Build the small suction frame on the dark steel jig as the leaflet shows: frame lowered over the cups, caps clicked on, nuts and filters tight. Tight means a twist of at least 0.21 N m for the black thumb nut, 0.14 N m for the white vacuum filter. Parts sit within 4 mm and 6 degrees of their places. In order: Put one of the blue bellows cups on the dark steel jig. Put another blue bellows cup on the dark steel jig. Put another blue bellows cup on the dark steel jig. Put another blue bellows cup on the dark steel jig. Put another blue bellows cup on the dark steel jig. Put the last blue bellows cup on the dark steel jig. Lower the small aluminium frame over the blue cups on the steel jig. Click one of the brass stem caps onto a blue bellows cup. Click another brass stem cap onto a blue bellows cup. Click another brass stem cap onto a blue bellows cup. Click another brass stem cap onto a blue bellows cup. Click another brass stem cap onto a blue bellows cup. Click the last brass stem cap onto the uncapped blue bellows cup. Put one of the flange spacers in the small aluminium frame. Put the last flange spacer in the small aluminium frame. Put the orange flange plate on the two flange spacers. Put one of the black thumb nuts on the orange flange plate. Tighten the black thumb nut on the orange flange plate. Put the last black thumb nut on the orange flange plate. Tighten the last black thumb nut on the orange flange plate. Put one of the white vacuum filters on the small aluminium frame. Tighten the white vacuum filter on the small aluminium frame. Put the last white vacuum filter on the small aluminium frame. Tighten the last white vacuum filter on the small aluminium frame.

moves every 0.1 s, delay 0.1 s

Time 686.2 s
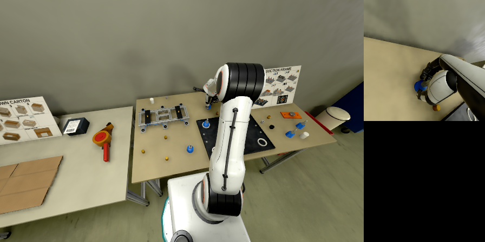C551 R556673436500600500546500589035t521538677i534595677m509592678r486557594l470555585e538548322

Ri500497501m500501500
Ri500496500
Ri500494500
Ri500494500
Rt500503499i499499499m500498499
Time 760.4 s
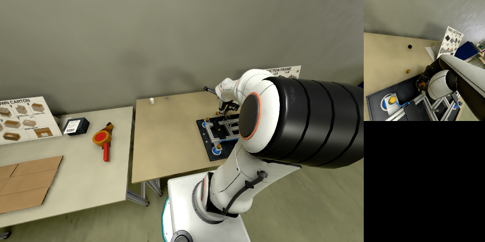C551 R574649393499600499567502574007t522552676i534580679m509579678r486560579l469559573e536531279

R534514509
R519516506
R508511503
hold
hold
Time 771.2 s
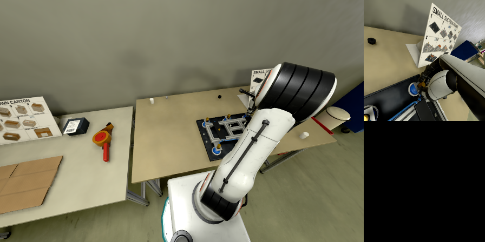C551 R623659404500600500567500574013t521548677i534582678m509581677r486562580l469560572e556540303

R503478499500501500500i500502500
R520482501500503500500t500494500i500508500m500508500r500499502l500499502
R538493503500504500500t500493500i500509500m500510500r500497508l501497507
R547503505500505501500r500498505l501498505
R547506506500505500500i500504501r500498508l501498507
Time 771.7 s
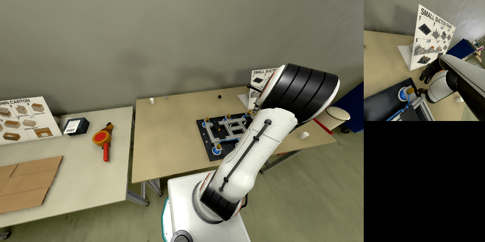C551 R634653405500600500571500571028t521541677i534591677m509591677r486559585l469557577e558541303

R548508504500505499500t501499500r500498507l500500504
R549508503501505499500l500500502
R548510503501505499500r500500503l501500502
R544512503501505498500r500500502l501500502
R533513503501504498500
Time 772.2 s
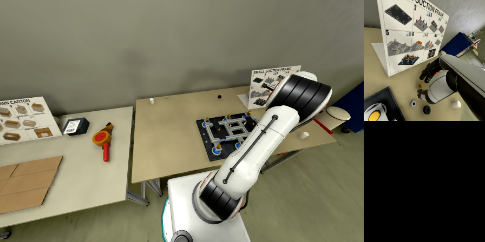C551 R660659408498600499577502564032t521540677i534593678m509593677r486557593l469557582e573552313

R521511502501503498500l500499502
R510506500
hold
R499499499500500499500
Rl501500500
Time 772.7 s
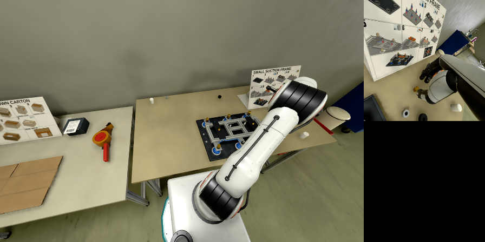C551 R669663409500600500579500561032t521540677i534593678m509593677r486557594l469556584e579559316

hold
R499500499
R499507498
R498516496
R498524496
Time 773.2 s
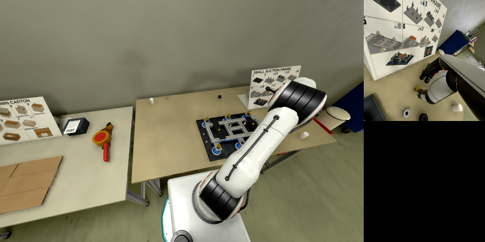C551 R669666409500600500579500561032t521540677i534593678m509593677r486557594l470556584e579559316

R499525497t500504500i500496500m500498501
R500519498t500506500i500493500m500496501
R500511498i500493500m500495501
R499503499t500505500i500493500m500494500
Rt500505500i500493500m500494500
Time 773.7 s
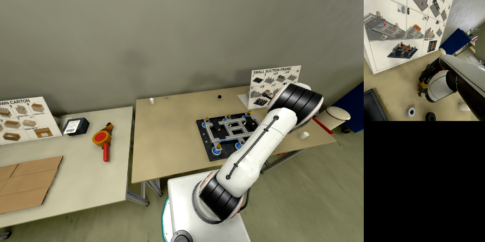C551 R668676408500600500579500561019t522546677i534585679m509587679r486557594l470556584e581563318

Rt500505499i500493499m500494499
Rt500505499i500493499m500494499
Rt499500500i499498500m500494500
Rt500503499i499498499m500499499r500500499
Rt501510497i499496498m500497498r500500496l500500497
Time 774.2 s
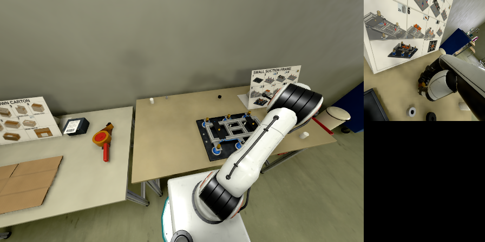C551 R668676408500600500579500561011t521548677i534579678m509580679r486557594l470556584e581563318

Rt501516495i499493497m499496497l501500496
R499497499m499494497r500500496
R499488498500501500500t501514496i498493498r500500496l501501496
R499477497500502500500m500493497r500500496
R495463491500504500500r500501496l501501497
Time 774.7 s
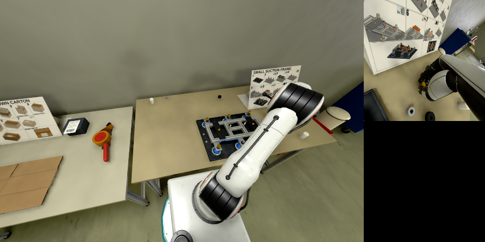C551 R668671407500600500580500560007t522552676i534579678m508581677r486557587l470557578e580561317

R489457483500507500500i498492497r500501496l500501497
R481461473500508500500
R475471465499507500500m500494497r499501496l500501497
R472482459499507500500
R472489455499507501500t500513496r499501497l500501497
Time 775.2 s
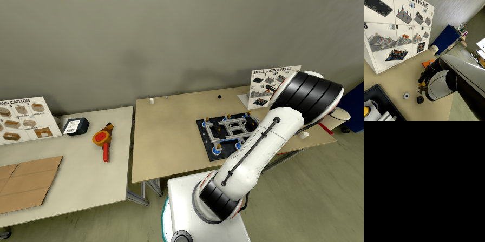C551 R658654392501600501587499549007t522551676i534579678m509581677r486558582l470558574e567544304

R472493453499506501500
R471494453499506501500r500502498l500501499
R469495454498506501500
R468496454498506501500
R469497454498506501500i499493498r499502499
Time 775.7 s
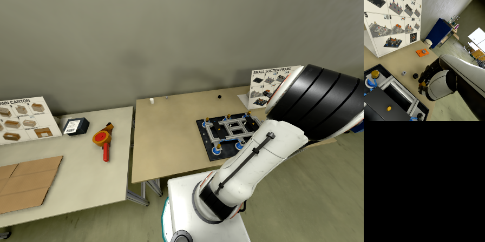C551 R643651367501600501592498538007t522551676i534578678m509581677r486560580l469560572e550534286

R472499456498506501500
R478505467498505502500
R486511480499504502500
R494510490
hold
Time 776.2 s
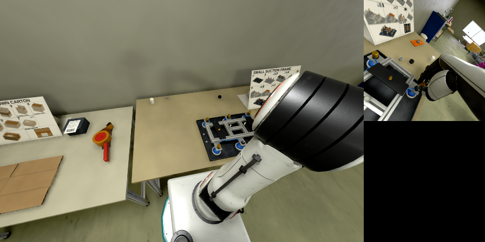C551 R633653352500600501595499530007t522551676i534578678m509581677r485561579l469560572e542531277

hold
R499499500499500500500
hold
hold
R500502501
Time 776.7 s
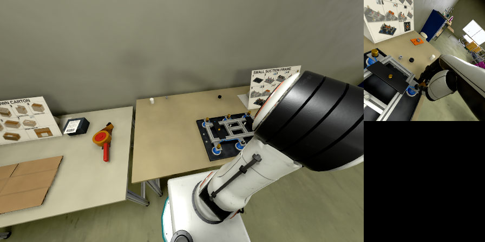C551 R633653352500600500595500530007t522551676i534578678m509581677r485561579l469560572e542531278

R500505503
hold
R499501500
R499504500
R499508500
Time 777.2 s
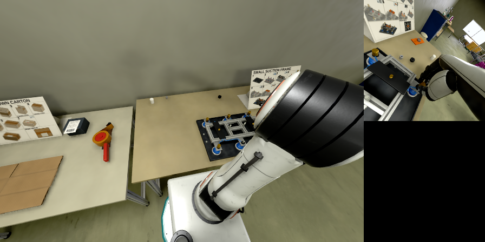C551 R633655353500600500595500530007t522551676i534578678m509581677r485561579l469560572e543532279

R499506500
hold
hold
R500503500
R501507500
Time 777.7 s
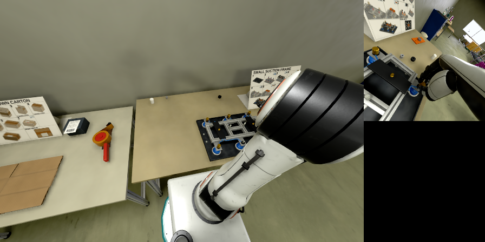C551 R633657353500600500595500530007t522551676i534578678m509581677r485561579l469560572e544532280

R501509500
R500507500
R500505500
hold
hold
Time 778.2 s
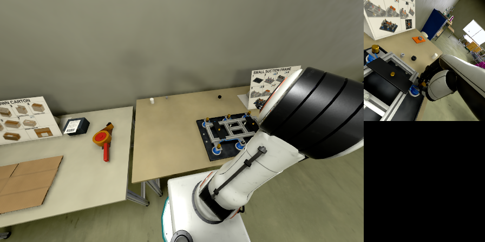C551 R634660353500600500595500531007t521551676i534577678m509580677r485561579l469560572e546532282

R500501500t501510497i498496498m500497499
R500499499t500503499i499499499m500499500
R500499499t500499500i500501500m500501500
R500498499t500499500
R500491499t500499500i500501500m500502500
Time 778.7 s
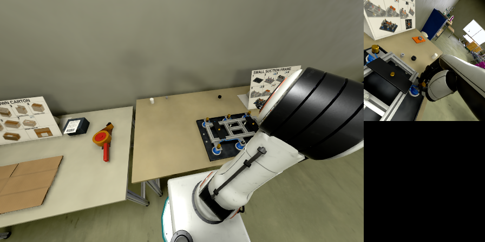C551 R633660353500600500595500530010t521549676i534579678m509582677r485561579l469560572e545532281

R500483499t500498500i500502500m500502500
R500473499t500495500i500507500m500506500r500499502l500499502
R499469499t500492500i500513500m500509500l500500504
R498473499t500494500i500510500r500497508l500498505
R499481499m500504501r500498506l501497508
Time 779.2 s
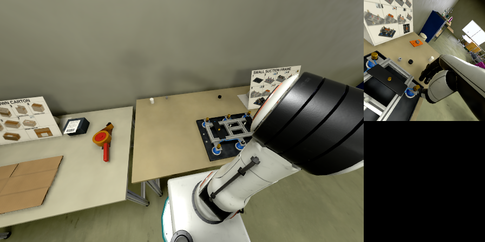C551 R633648353500600500595500530026t521542676i534589678m509590677r485560581l468559575e540531276

R500490499r501496506
Rr501498505l501500504
Rl501500502
Rr500500503l501500502
Rr500501502
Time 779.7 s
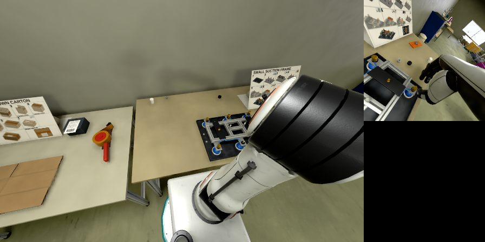C551 R633645352500600500595500530030t521541676i534592678m509592678r486556592l470556583e538531274

Rr499501502l500499501
Rl500499501
R500500500r500501501
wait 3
B500499500
B499496500
B498493501
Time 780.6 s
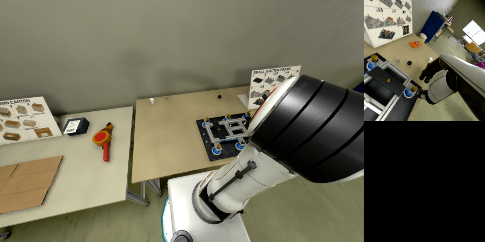C551 R634645352500600500595500530030t521541676i534592678m509592678r486557593l469555585e539531274

R500500500 B497489502
B496485502
B495481503
B494477504
B494473504
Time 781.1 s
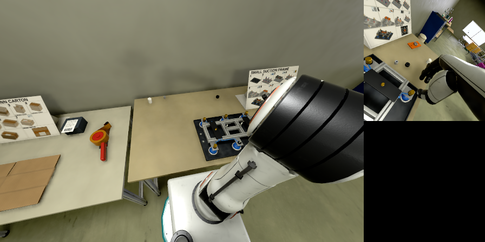C551 R633645352500600500595500530030t521541676i534592678m509592678r486557593l469555585e540531274

B493470504
B492466505
B490463505
B489460506
B489457507
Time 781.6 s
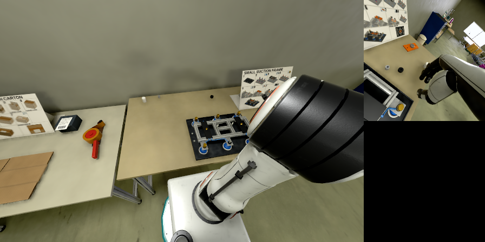C551 R634645352500600500595500530030t521541676i534592678m509592678r486557593l469555585e539531274

B489453507
B488450507
B487447507
B486444508
B486443509
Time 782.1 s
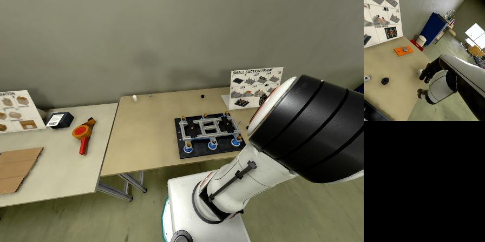C551 R634645352500600500595500530030t521541676i534592678m509592678r486557593l469555585e542531274

B486441509
B485438509
B484435509
B484434510
B484433510
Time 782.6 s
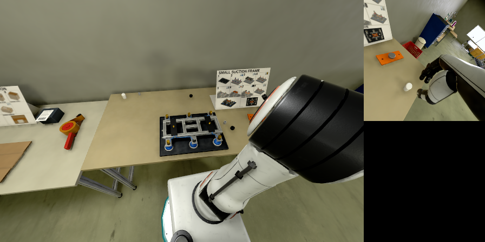C551 R633645352500600500595500530030t521541676i534592678m509592678r486557593l469555585e538531274

B483432510
B482429510
B482429510
B483428511
B483427511
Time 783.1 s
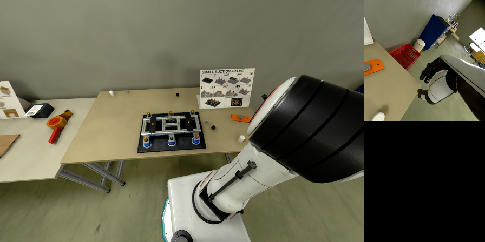C551 R633645352500600500595500530030t521541676i534592678m509592678r486557593l469555585e542531274

B482426511
B482427511
B482427511
B482427510
B482427510
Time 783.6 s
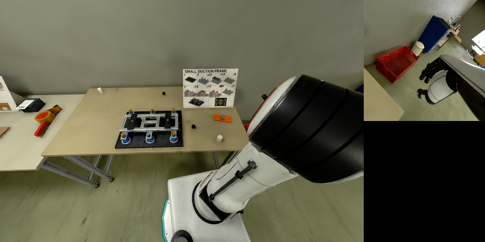C551 R633645352500600500595500530030t521541676i534592678m509592678r486557593l469555585e538531275

B483428511
B483429511
B483430510
B483432510
B484433510
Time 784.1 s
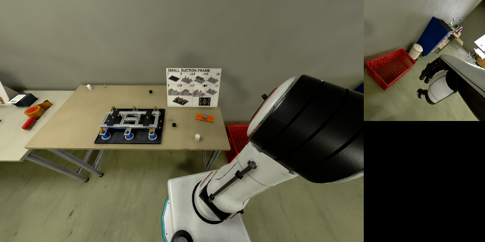C551 R633645352500600500595500530030t521541676i534592678m509592678r486557593l469555585e542531274

B484435509
B484436509
B485438509
B486441509
B486444509
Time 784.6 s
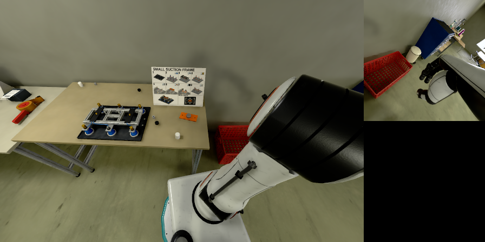C551 R633645353500600500595500530030t521541676i534592678m509592678r486557593l469555585e538531275

B486445508
B487448507
B488451507
B489454507
B490457507
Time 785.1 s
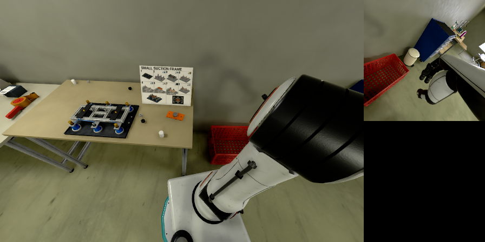C551 R633645352500600500595500530030t521541676i534592678m509592678r486557593l469555585e541531274

B490461506
B491464505
B492467504
B493471504
B493474504
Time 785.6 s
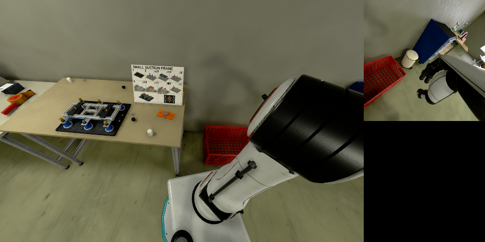C551 R633645352500600500595500530030t521541676i534592678m509592678r486557593l469555585e540531274

B494478504
B495482503
B497486502
B498489501
B498493501
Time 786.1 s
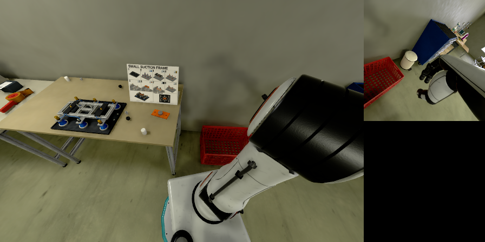C551 R633645353500600500595500530030t521541676i534592678m509592678r486557593l469555585e539531275

hold
hold
hold
hold
hold
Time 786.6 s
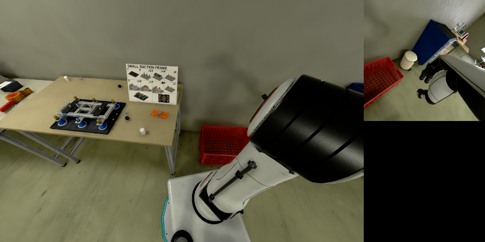C551 R633645352500600500595500530030t521541676i534592678m509592678r486557593l469555585e539531274

B503499500
B511494500
B524488500
B536482501
B545478501
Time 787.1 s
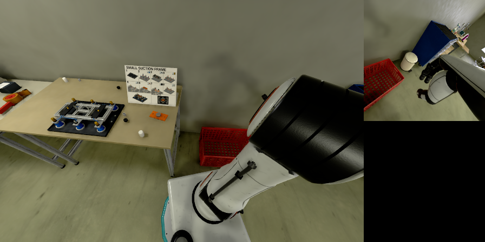C551 R633644353500600501595500530030t521541676i534592678m509592678r486557593l469555585e538531273

B551475501
B553474500
B550475500
B544479501
B535483501
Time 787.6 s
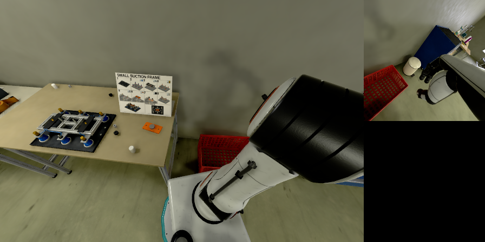C551 R633645352500600500595500530030t521541676i534592678m509592678r486557593l469555585e538531274

B524489500
B510495500
hold
hold
hold
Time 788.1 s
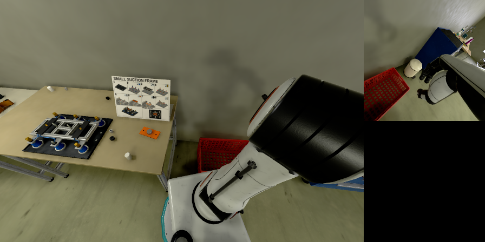C551 R633645352500600500595500530030t521541676i534592678m509592678r486557593l469555585e539531275

hold
hold
hold
R491500506500496500500t500499500i499501500m500501500
R482501513500491499500
R474502519499486499500i500501500
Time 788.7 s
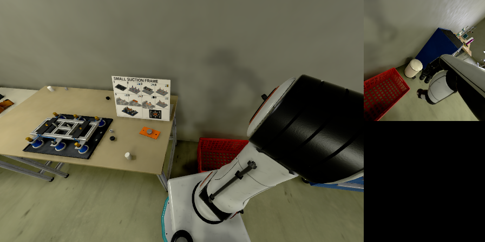C551 R632645354500600500595500533030t521541676i534592678m509592678r486557593l469555585e538531274

R469503524499483499500
R465503525500482499500
R464502523500481499500
R465502523500481499500
R466503525500481500500
